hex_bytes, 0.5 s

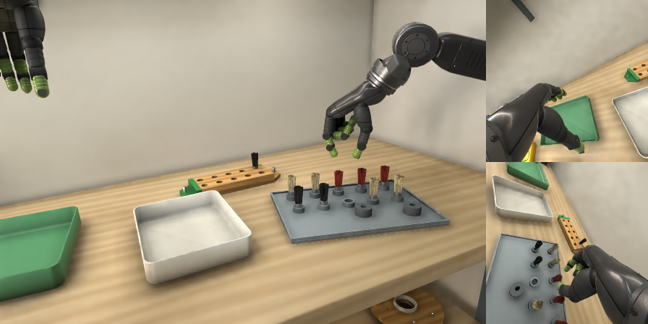R 189 217 640, 0 100 0, -90 -1 43, 15, tips 15 26 124, 15 68 126, 7 43 74, -10 40 66, -21 39 60. L -278 34 460, 0 100 0, 56 0 -83, 96, tips 15 12 123, 21 -106 124, 4 -106 125, -13 -107 122, -28 -104 102. Camera 322, -2 33 94, 100 7 0

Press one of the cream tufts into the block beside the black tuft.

81B7B47EF7F27F97FED828008008008008008008008008008008008008008008008038007F9800800800000800800800800800800800800800800800800800800800
